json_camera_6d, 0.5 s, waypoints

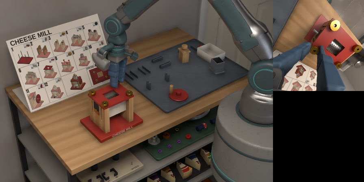R -84 -29 1754, -6 85 52, -51 42 -75, 25. Base. Camera 1165, 1 -81 -59
{"arm": {"position": [-0.084, -0.029, 1.754], "rotation": [0.859, 0.310, -0.408, -0.508, 0.418, -0.753], "gripper": 0.025}, "base": [0.000, 0.000, 0.000]}

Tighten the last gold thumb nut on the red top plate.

{"arm": {"position": [-0.089, -0.032, 1.758], "rotation": [0.398, 0.544, -0.739, -0.911, 0.142, -0.387], "gripper": 0.000}, "base": [0.000, -0.001, 0.000]}
